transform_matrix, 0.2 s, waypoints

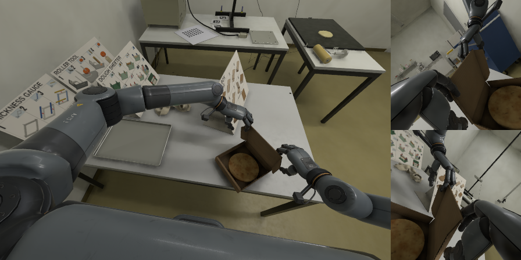R 405 -284 896, 33 9 -94, 91 24 34, 43, tips 17 17 124, 26 76 125, 6 77 125, -15 77 121. L 539 -124 903, -3 -34 -94, 9 94 -34, 42, tips 17 -17 123, 26 -75 125, 6 -76 125, -15 -77 120. Base. Camera 122 11 1440, 57 9 -82, 15 -99 0
right matrix: -0.255 0.908 0.332 0.405 0.967 0.240 0.085 -0.284 -0.002 0.343 -0.939 0.896; gripper: 0.043; thumb: 0.017 0.017 0.124; index: 0.026 0.076 0.125; middle: 0.006 0.077 0.125; ring: -0.015 0.077 0.121
left matrix: -0.996 0.087 -0.031 0.539 0.092 0.937 -0.338 -0.124 -0.001 -0.339 -0.941 0.903; gripper: 0.042; thumb: 0.017 -0.017 0.123; index: 0.026 -0.075 0.125; middle: 0.006 -0.076 0.125; ring: -0.015 -0.077 0.120
base: 0.000 0.000 0.000

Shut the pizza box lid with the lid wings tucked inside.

right matrix: -0.256 0.908 0.332 0.404 0.967 0.241 0.085 -0.283 -0.003 0.343 -0.939 0.896
left matrix: -0.996 0.087 -0.030 0.539 0.092 0.937 -0.338 -0.124 -0.001 -0.339 -0.941 0.937; index: 0.026 -0.075 0.124; middle: 0.006 -0.077 0.125
